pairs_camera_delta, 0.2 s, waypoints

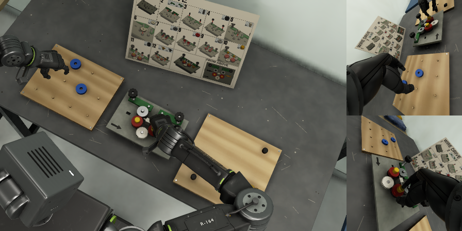R -57 53 1372, -8 36 93, -31 -90 32, 14, tips 12 20 104, 13 58 105, 5 37 62, -8 34 55, -18 33 50. L -375 -132 1361, -7 36 93, -95 26 -18, 28, tips 12 -12 104, 12 -67 105, 5 -37 62, -8 -34 55, -18 -33 50. Base. Camera 1396, 8 -36 -93

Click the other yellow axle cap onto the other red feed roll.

R: position x=-1 y=+4 z=+9 rotation rx=-0.1 ry=+0.0 rz=+0.0 grip=-1 thumb thumb_x=+0 thumb_y=+0 thumb_z=+0 index index_x=+0 index_y=+0 index_z=+0 middle middle_x=+0 middle_y=+0 middle_z=+0 ring ring_x=+0 ring_y=+0 ring_z=+0 little little_x=+1 little_y=+0 little_z=-1 | L: position x=+0 y=+0 z=+0 grip=+1 thumb thumb_x=+0 thumb_y=+0 thumb_z=+0 index index_x=+0 index_y=+0 index_z=+0 middle middle_x=+0 middle_y=+0 middle_z=+0 ring ring_x=+0 ring_y=+0 ring_z=-1 little little_x=+1 little_y=+0 little_z=-1 | base forward=+0 left=+0 turn_left=+0.0
